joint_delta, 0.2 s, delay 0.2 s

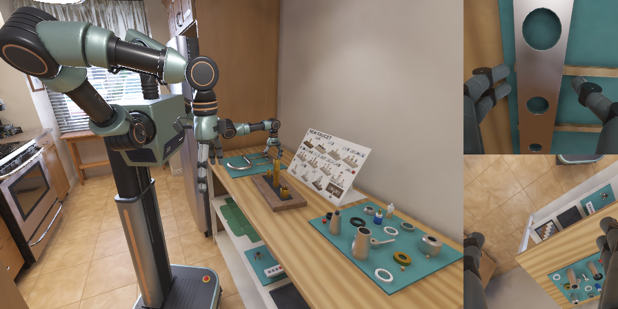R joints 5 139 119 -43 74 109, 379 -366 1253, 0 0 -100, 0 100 0, 126, tips 0 -75 146, 12 74 147, -12 74 147. L joints 45 36 43 25 -93 1, 555 576 905, 0 0 -100, -90 -45 0, 70, tips 0 44 146, 12 -43 147, -12 -43 146. Torso joints 763. Base. Camera 524 -860 1498, -16 92 -37, 99 16 -5

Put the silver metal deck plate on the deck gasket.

L505534464519517461501t500500500i500499500m500499500 B500500500
